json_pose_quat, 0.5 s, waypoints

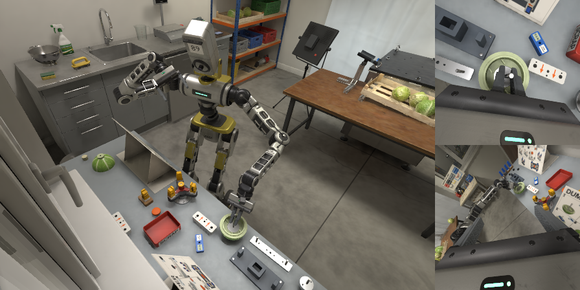R 285 -49 484, 38 78 -50, 67 -60 -43, 110. L 572 404 96, 57 -6 -82, -11 -99 0, 13. Base. Camera 1145 547 1041, -70 -29 -65, -42 91 4
{"right": {"position": [0.285, -0.049, 0.484], "rotation": [0.367, -0.827, -0.255, -0.342], "gripper": 0.110}, "left": {"position": [0.572, 0.404, 0.096], "rotation": [0.017, 0.952, -0.050, 0.301], "gripper": 0.013}, "base": [0.000, 0.000, 0.000]}

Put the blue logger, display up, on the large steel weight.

{"left": {"position": [0.561, 0.406, 0.111], "rotation": [0.017, 0.952, -0.050, 0.300], "gripper": 0.032}, "base": [0.000, 0.000, 0.001]}
